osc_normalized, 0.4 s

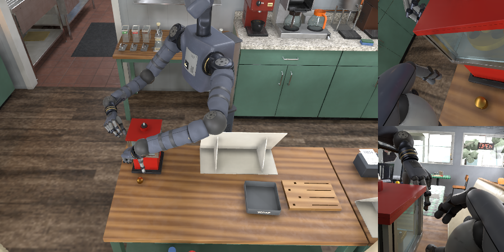R 546 55 983, -23 75 -62, 57 62 53, 41, tips 15 19 124, 24 75 125, 6 75 125, -10 40 66, -21 39 60. L 548 270 962, 0 0 -100, -30 95 0, 96, tips 15 12 123, 23 -105 125, 6 -105 126, -10 -41 66, -22 -39 60. Base. Camera 759 1207 2000, -35 -67 -65, -89 46 1

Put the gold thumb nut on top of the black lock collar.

[0.000, 0.000, 0.000, 0.000, 0.000, 0.000, 0.15, 0.000, 0.000, 0.000, 0.000, 0.000, 0.000, 0.000, 0.000, 0.000, 0.000, 0.000, 0.000, 0.000, 0.000, 0.000, -0.032, -0.070, -0.197, 0.000, 0.000, 0.000, -0.49, 0.003, -0.107, 0.007, 0.001, 0.118, 0.004, 0.000, 0.114, -0.004, 0.000, 0.000, 0.000, 0.000, 0.000, 0.000, 0.000, 0.000, 0.000]
